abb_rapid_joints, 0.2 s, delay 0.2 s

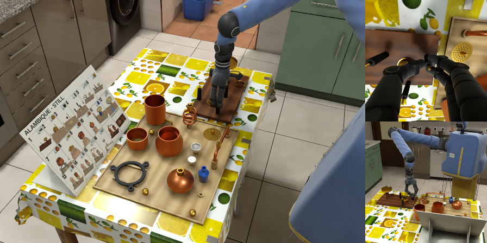R joints 112 35 -121 113 -65 12 50, 701 -163 80, -3 5 -100, -41 91 6, 3, tips 0 -13 176, 15 14 178, -15 10 177. Torso joints 579. Base. Camera -27 792 1046, 52 -53 -67, -71 -71 0
MoveAbsJ [112.2,35.3,-120.7,112.7,-64.8,12.2,50.5], vmax, fine, tool0;
g_MoveTo 2.7;
Set_thumb [0.0,-13.5,176.0];
Set_index [15.2,13.5,177.6];
Set_middle [-15.2,9.9,177.5];
Set_torso [579.1];
Set_base [0.0,0.0,0.0];

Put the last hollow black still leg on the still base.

g_MoveTo 17.9;
Set_thumb [0.0,-21.9,175.9];
Set_index [15.2,21.8,177.6];
Set_middle [-15.2,20.6,177.2];
